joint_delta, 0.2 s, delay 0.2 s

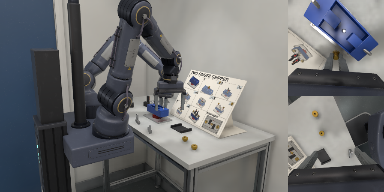R joints -15 6 -5 124 -23 56 -44, 330 -202 1001, 0 1 -100, -93 38 0, 110. L joints -21 47 -10 92 -17 47 62, 502 97 894, 1 0 -100, -59 81 0, 15. Torso joints 530. Base. Camera -314 -1079 1326, 49 84 -24, 87 -50 0

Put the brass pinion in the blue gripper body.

L483453503485507565495485 B500500500
